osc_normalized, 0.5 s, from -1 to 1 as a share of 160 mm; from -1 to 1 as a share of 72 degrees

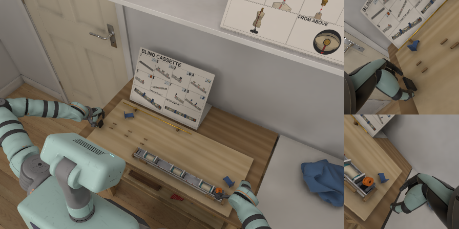R 439 -365 127, 0 0 -100, 100 0 0, 24, tips 13 14 105, 13 64 106, 5 36 62. L 488 380 54, 0 1 -100, -100 -10 0, 30, tips 13 -10 104, 13 -69 105, 6 -36 62. Base. Camera -39 -340 1128, 54 31 -78, 50 -87 0

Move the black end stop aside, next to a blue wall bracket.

[0.000, 0.000, 0.000, 0.000, 0.000, 0.000, 0.40, 0.000, 0.000, 0.000, 0.000, 0.000, 0.000, 0.000, 0.000, 0.000, -0.007, 0.001, -0.036, 0.000, 0.000, 0.000, 0.60, -0.001, -0.067, -0.002, 0.000, 0.062, 0.000, 0.000, 0.000, 0.000, 0.000, 0.000, 0.000]
